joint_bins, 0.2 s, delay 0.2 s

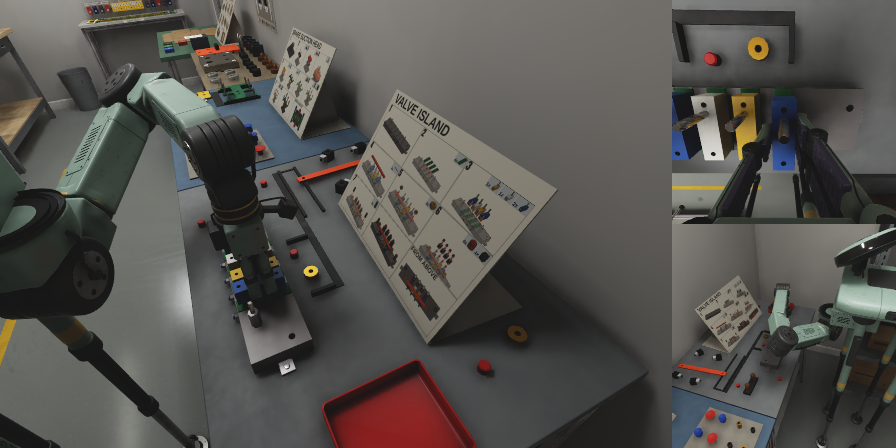R joints -68 109 65 141 59 90 -77, 492 -45 81, 0 -1 -100, 0 -100 1, 26. Torso joints 619. Base. Camera 481 -460 517, 27 72 -64, 91 -40 -6

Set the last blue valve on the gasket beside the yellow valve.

129 128 131 129 130 127 128 44 128 128 128 128
